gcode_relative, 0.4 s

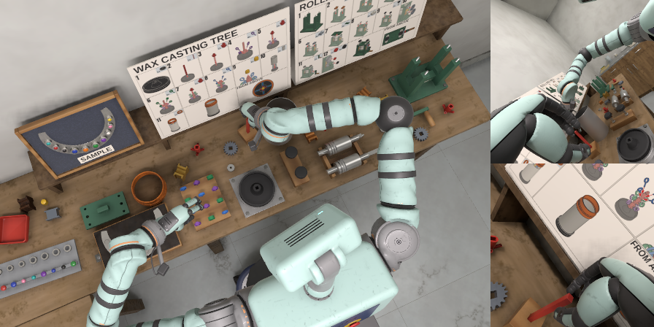R 590 -46 127, 8 2 -100, 97 21 8, 13, tips 13 21 104, 13 57 105, 5 36 63. L 365 201 253, 13 -49 -86, -34 79 -50, 24, tips 13 -21 104, 18 -57 105, 4 -58 105. Base. Camera 139 158 1337, 26 -11 -96, -40 -92 0

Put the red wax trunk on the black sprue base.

T1 G91 G1 X0.0 Y0.0 Z0.0 A0.0 B0.0 C0.0 S5.1
T1 M100 (thumb) 0.0 5.8 0.0
T1 M100 (index) 0.1 -5.9 0.0
